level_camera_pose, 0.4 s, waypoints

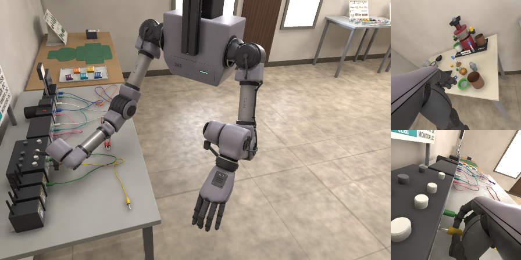R -568 866 905, -30 95 -1, -13 -2 99, 1, tips 15 34 107, 22 56 109, 5 45 63, -12 43 56, -28 41 51. L 76 636 515, 0 100 0, 49 0 87, 96, tips 15 12 123, 26 -106 124, 5 -106 125, -16 -106 122, -40 -102 103. Base. Camera 897, 4 57 82, 100 -6 0
R358717476470595499487498599001t500500500i500500500m500500500r500500500l500500500 L519659379500600500549500587096t500500500i500500500m500500500r500500500l500500500 B500500500

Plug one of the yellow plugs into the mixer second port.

R357715475470595498487498599000t504517491i499484489
